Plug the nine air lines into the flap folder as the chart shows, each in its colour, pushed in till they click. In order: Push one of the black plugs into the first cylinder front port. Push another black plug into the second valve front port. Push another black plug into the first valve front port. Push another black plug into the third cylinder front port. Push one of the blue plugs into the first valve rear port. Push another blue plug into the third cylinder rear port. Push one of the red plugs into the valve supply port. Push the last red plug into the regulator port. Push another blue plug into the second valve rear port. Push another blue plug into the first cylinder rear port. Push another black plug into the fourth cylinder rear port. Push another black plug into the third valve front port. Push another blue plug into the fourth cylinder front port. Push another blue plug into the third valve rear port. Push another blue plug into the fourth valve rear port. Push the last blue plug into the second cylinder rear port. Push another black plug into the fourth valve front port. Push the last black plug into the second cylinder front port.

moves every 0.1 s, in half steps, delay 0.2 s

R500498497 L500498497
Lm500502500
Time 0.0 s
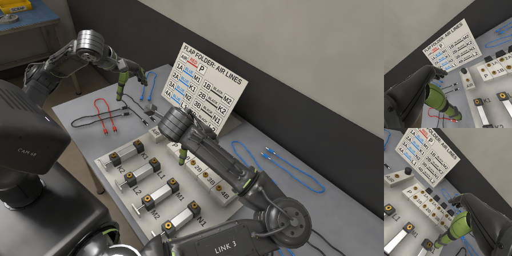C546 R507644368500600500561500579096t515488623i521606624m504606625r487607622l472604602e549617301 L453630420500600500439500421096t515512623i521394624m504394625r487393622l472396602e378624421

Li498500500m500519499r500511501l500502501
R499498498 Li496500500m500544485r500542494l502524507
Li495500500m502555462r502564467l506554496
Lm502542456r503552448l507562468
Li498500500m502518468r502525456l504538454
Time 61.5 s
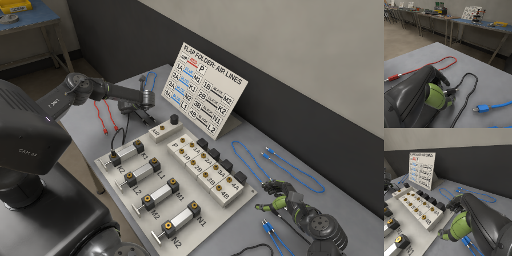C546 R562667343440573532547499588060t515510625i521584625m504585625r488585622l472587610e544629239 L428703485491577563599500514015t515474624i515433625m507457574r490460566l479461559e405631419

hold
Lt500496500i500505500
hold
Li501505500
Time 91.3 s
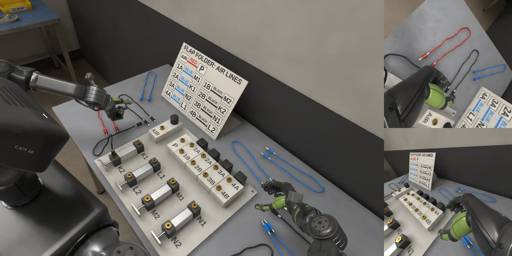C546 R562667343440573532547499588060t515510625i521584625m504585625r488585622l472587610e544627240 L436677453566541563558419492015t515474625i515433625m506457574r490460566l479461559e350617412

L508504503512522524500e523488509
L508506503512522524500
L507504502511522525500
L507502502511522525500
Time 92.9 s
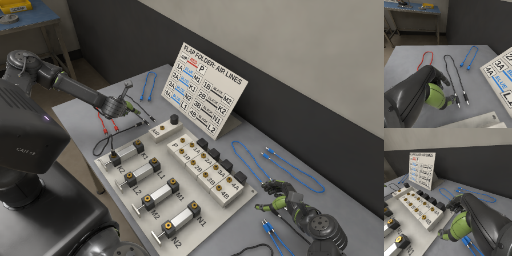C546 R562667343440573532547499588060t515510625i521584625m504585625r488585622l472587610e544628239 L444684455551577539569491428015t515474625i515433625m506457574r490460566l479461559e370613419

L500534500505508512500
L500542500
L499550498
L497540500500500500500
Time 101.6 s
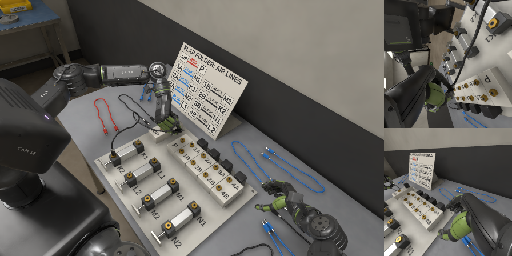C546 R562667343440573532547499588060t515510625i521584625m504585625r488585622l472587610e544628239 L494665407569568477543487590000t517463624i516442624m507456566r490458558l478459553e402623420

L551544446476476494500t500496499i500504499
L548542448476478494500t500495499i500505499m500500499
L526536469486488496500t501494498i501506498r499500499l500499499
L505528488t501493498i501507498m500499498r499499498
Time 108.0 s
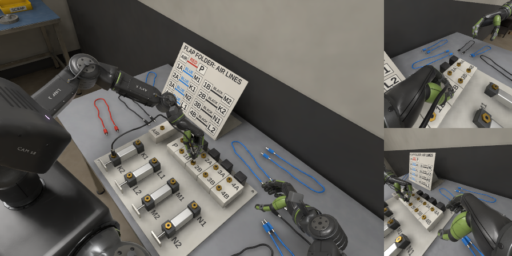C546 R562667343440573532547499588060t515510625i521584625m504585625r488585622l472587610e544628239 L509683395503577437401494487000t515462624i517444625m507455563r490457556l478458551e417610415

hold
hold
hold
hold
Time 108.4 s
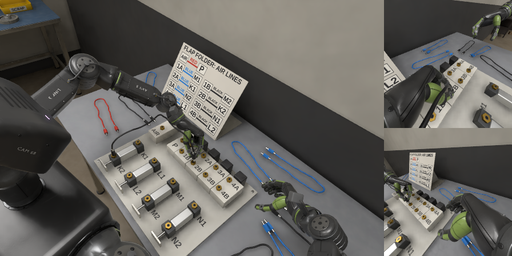C546 R562667343440573532547499588060t515510625i521584625m504585625r488585622l472587610e544628239 L509683395503577437401494487000t514462624i517444625m507455563r490457556l478458551e417610415

hold
hold
L499498498511500506500
L500498497520500514500
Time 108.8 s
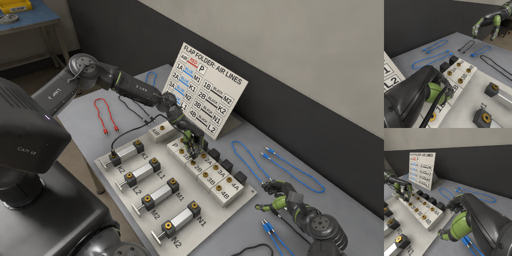C546 R562667343440573532547499588060t515510625i521584625m504585625r488585622l472587610e544628239 L509683395503577437401494487000t514462624i517444625m507455563r490457556l478458551e417610415

L500498494524500516500t502485494i501515494
L499500496523500514500t502486495i501514495
L499502498515500508500
L498504501
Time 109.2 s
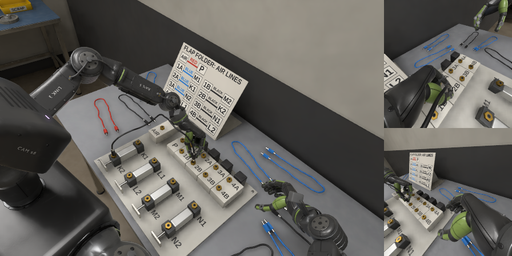C546 R562667343440573532547499588060t515510625i521584625m504585625r488585622l472587610e544628239 L510683394496585448402486486000t514463624i516444625m507455563r490457556l478458551e422602411

L496506501
L496506501
L497506500
L499504498
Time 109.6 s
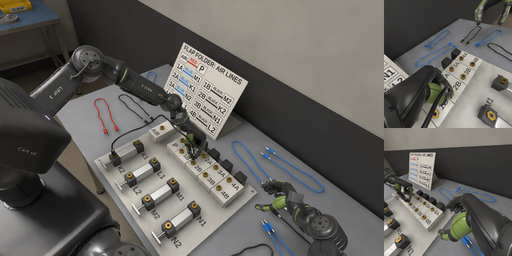C546 R562667343440573532547499588060t515510625i521584625m504585625r488585622l472587610e544628239 L510685395494587452402485485000t513463624i516444625m507455563r490457556l478458551e425599408

L497504497t503484494i503516494
Lt503480492i503519492
L497504500t504477491i504521491
Lt505474489i505524489
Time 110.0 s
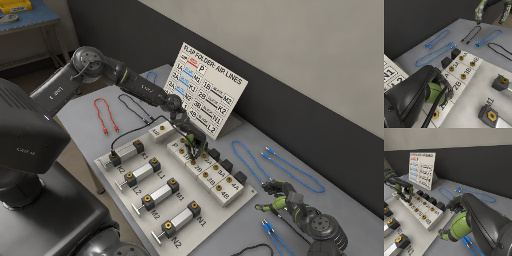C546 R562667343440573532547499588060t515510625i521584625m504585625r488585622l472587610e544628239 L510685395494587452402485485000t514463624i517445625m507455563r490457556l478458551e425600409

Lt505471487i505526487
Lt505468485i506529484
hold
L496498498497500500500
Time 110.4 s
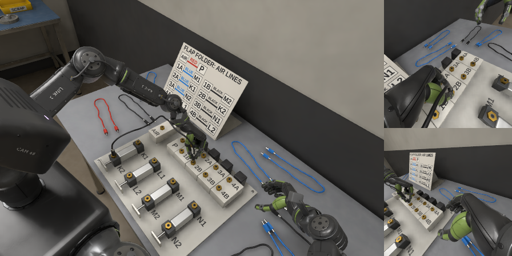C546 R562667343440573532547499588060t515510625i521584625m504585625r488585622l472587610e544628239 L510685395494587452402485485000t514463624i516445625m507455563r490457556l478458551e425600409

L494494500493500498500
L496494498
Lt507475489i504523489m500500499
L497496497499500498500t507483495i502515494r500499499l500499499
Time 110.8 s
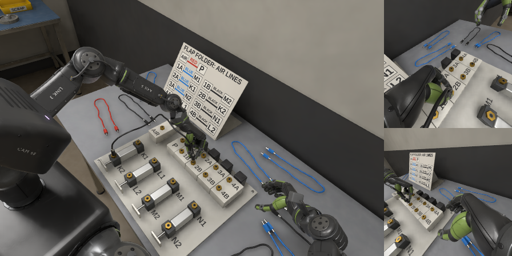C546 R562667343440573532547499588060t515510625i521584625m504585625r488585622l472587610e544628239 L509685395495586449402485485000t510462624i517446625m507455563r490457556l478458551e424601409

Lt508486496i502513495
L497500500
L497502500t508484495l501500501
L497504500
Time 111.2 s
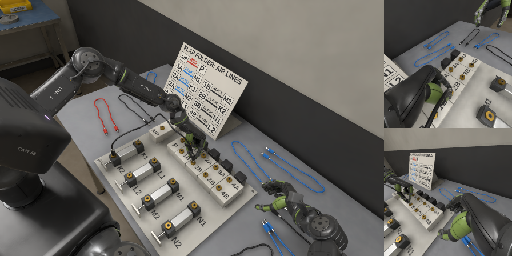C546 R562667343440573532547499588060t515510625i521584625m504585625r488585622l472587610e544628239 L510685394495586448402486485000t509463624i517445625m507455562r490456555l478458550e424601410

L497504500
L497504500
L499504498
L499504498t506482494i501516494r500501500
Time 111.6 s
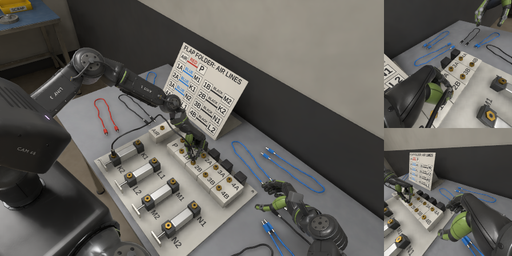C546 R562667343440573532547499588060t515510625i521584625m504585625r488585622l472587610e544628239 L509686394495586448402486485000t510463624i517445625m507455562r490456555l478458551e424602410

Lt506479492i502519492
Lt507475490i504522490
Lt508472488i505524488
Lt508469486i503527485
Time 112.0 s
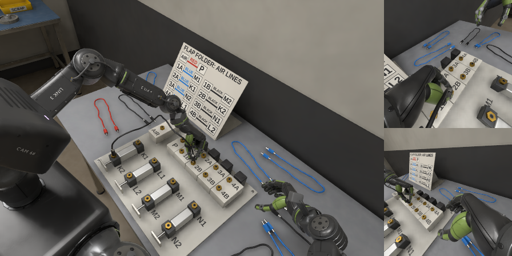C546 R562667343440573532547499588060t515510625i521584625m504585625r488585622l472587610e544628239 L510686395495586449402486485000t510464624i518446625m507455562r490457556l478458551e424603410

Lt509467484i505529483
Li506529484
hold
Lt511467485
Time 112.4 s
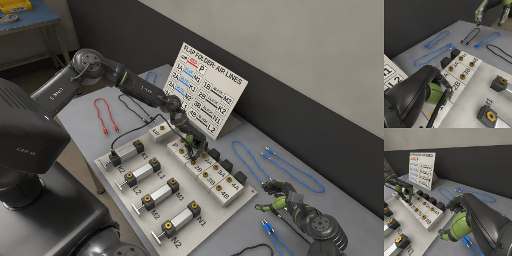C546 R562667343440573532547499588060t515510625i521584625m504585625r488585622l472587610e544628239 L510686394495586448402486485000t508463624i517447625m507455562r490457556l478458551e424603410

hold
hold
L500502497507500508500
L505502496510500515500
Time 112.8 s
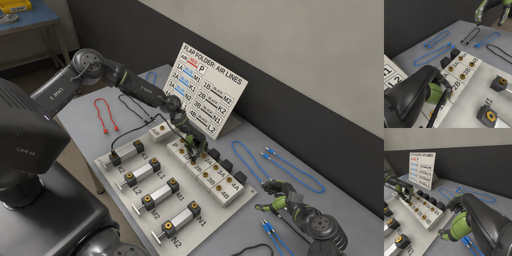C546 R562667343440573532547499588060t515510625i521584625m504585625r488585622l472587610e544628239 L510686394495585448402486485000t507462624i517447625m507455562r490457556l478458551e424603410

L503506497508500512500
L499508498504500505500
L497508500
L496510501
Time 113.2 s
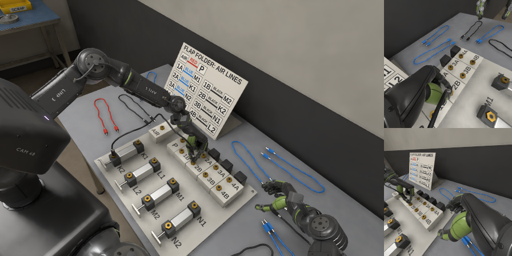C546 R562667343440573532547499588060t515510625i521584625m504585625r488585622l472587610e544628239 L510687394489587452403479484000t505462623i517448625m507455562r490457556l478458551e429600406

hold
hold
L496508501
L496508501
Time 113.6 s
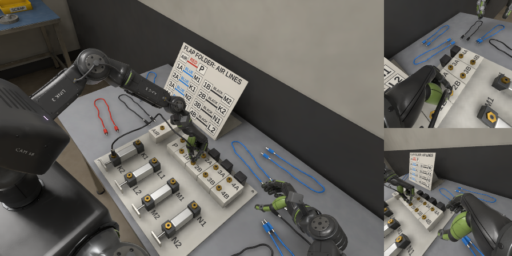C546 R562667343440573532547499588060t515510625i521584625m504585625r488585622l472587610e544628239 L510687394489587453403479484000t504461623i518449624m507455562r490457556l478458551e429600406

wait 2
L496506501t514472489i504523487m500500501r500500501
L496504501t512487496i501508495m499501505r500501504l501502503
L496502501t509506501i498490500m499502510r500502508l501503505
L496502501499502498500t508512502i498484501m499500508r500502505l501502507
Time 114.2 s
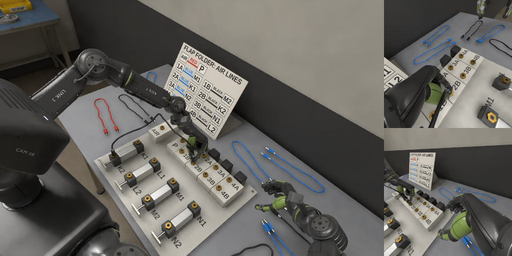C546 R562667343440573532547499588060t515510625i521584625m504585625r488585622l472587610e544628240 L511687394489587453403479484000t503461623i518450624m507455562r490457556l478458551e429600406

L496500501493510492500t509512501i497483501m500500507l500501505
L494494500487518485500t509510500i498488501m500500502r500500502l500500504
L494492502483522480500t508506500i499496501m500500502
L494494502483524480500t502501500i500501500m500500501r500500502
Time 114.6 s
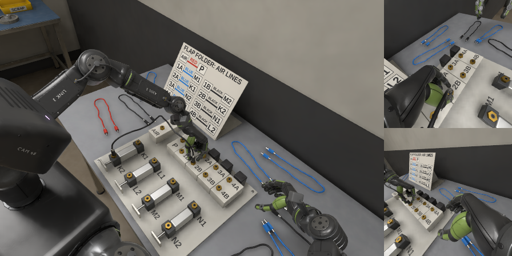C546 R562667343440573532547499588060t515510625i521584625m504585625r488585622l472587610e544628239 L510688394489587451403481488011t511472624i516435625m506456572r490459562l479461558e428602407

L495494504483524480500t498498500i500502500r500500502
L497494503484522482500t497497500
L496496501490512488500
L496498498495504497500
